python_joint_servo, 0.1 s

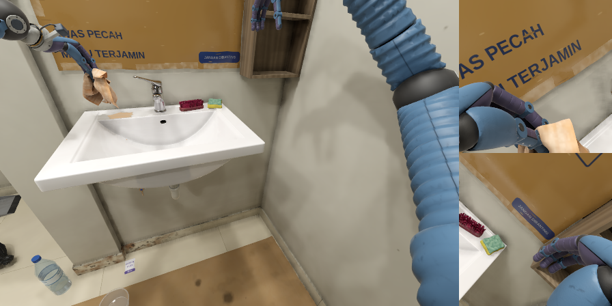R joints 116 49 -61 87 77 -105 33, 730 -387 1353, 0 0 -100, 100 0 0, 116, tips 15 -27 139, 23 111 142, 6 111 142, -11 112 137. L joints 113 39 -88 79 86 -47 39, 952 153 1181, 23 -40 -89, -93 17 -32, 0, tips 10 -35 143, 24 -42 143, 10 -49 146, -10 -42 138. Torso joints 257. Camera 129 -34 1321, 78 -33 -53, -36 -93 4
right.servo_j([2.031, 0.864, -1.060, 1.514, 1.349, -1.824, 0.571])
right.gripper.move(0.116)
right.move_thumb(0.015, -0.027, 0.139)
right.move_index(0.023, 0.111, 0.142)
right.move_middle(0.006, 0.111, 0.142)
right.move_ring(-0.011, 0.112, 0.137)
left.servo_j([1.973, 0.684, -1.534, 1.381, 1.498, -0.821, 0.685])
left.gripper.move(0.000)
left.move_thumb(0.010, -0.035, 0.143)
left.move_index(0.024, -0.042, 0.143)
left.move_middle(0.010, -0.049, 0.146)
left.move_ring(-0.010, -0.042, 0.138)
torso.move(0.257)

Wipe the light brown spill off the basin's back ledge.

right.servo_j([2.023, 0.867, -1.061, 1.519, 1.349, -1.820, 0.573])
left.servo_j([1.925, 0.677, -1.557, 1.361, 1.438, -0.765, 0.723])
left.move_thumb(0.018, -0.079, 0.132)
left.move_index(0.016, -0.021, 0.130)
left.move_middle(0.005, -0.030, 0.135)
left.move_ring(-0.010, -0.043, 0.138)
torso.move(0.259)
